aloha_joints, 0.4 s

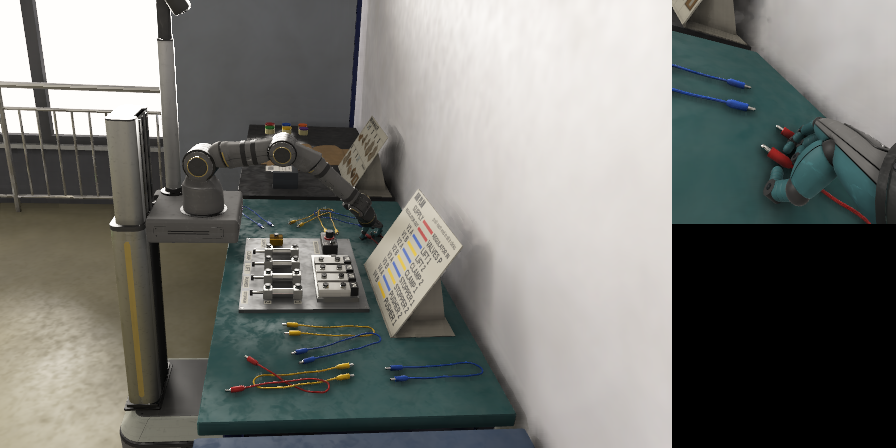R joints 8 70 9 62 48 33 -66, 631 83 -2, -14 27 -95, 89 46 0, 13, tips 14 22 90, 14 57 91, 5 36 62. Torso joints 595. Base. Camera 285 -1752 832, 11 92 -39, 99 -10 6
[0.146, 1.223, 0.160, 1.086, 0.841, 0.584, -1.151, 0.16, 0.014, 0.022, 0.090, 0.014, 0.057, 0.091, 0.005, 0.036, 0.062, 0.595, 0.000, 0.000, 0.000]

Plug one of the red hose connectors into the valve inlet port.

[0.146, 1.225, 0.160, 1.085, 0.841, 0.584, -1.150, 0.06, 0.014, 0.027, 0.090, 0.015, 0.050, 0.092, 0.005, 0.036, 0.062, 0.595, 0.000, 0.000, 0.000]
